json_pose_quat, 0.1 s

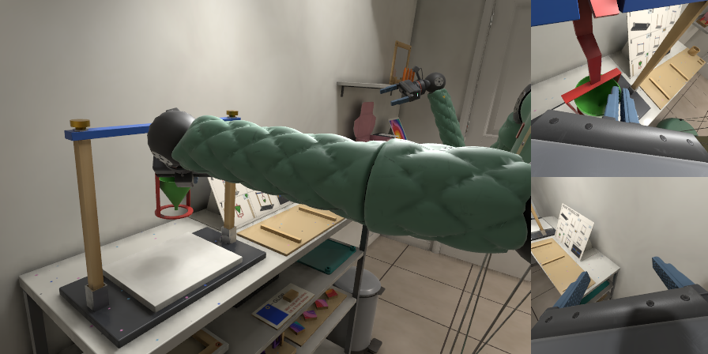R 573 -515 409, 84 43 -34, 54 -76 36, 110. L 833 539 243, 42 -71 -57, -85 -52 3, 5. Base. Camera 379 1115 465, 41 -87 -28, -90 -44 6
{"right": {"position": [0.573, -0.515, 0.409], "rotation": [0.023, -0.743, -0.346, -0.573], "gripper": 0.110}, "left": {"position": [0.833, 0.539, 0.243], "rotation": [0.238, 0.777, -0.426, 0.398], "gripper": 0.005}, "base": [0.000, 0.000, 0.000]}

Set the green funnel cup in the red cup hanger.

{"right": {"position": [0.573, -0.515, 0.408], "rotation": [0.023, -0.742, -0.345, -0.574]}, "left": {"position": [0.841, 0.537, 0.227], "rotation": [0.237, 0.777, -0.425, 0.399], "gripper": 0.006}}
